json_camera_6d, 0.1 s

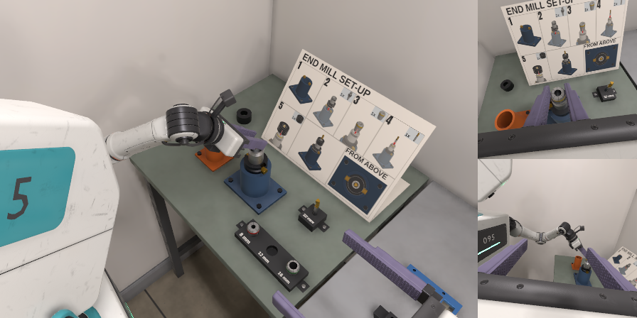R 107 149 529, -65 -53 55, 76 -49 43, 128. L 43 -46 980, 59 9 80, 62 59 -52, 31. Camera 918, -1 -65 -76
{"right": {"position": [0.107, 0.149, 0.529], "rotation": [-0.044, -0.694, -0.718, 0.763, -0.488, 0.425], "gripper": 0.128}, "left": {"position": [0.043, -0.046, 0.980], "rotation": [0.521, -0.800, -0.298, 0.616, 0.594, -0.517], "gripper": 0.031}}

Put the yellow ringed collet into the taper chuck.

{"right": {"position": [0.107, 0.149, 0.529], "rotation": [-0.044, -0.694, -0.718, 0.763, -0.488, 0.425], "gripper": 0.128}, "left": {"position": [0.043, -0.045, 0.981], "rotation": [0.524, -0.800, -0.292, 0.622, 0.594, -0.510], "gripper": 0.021}}
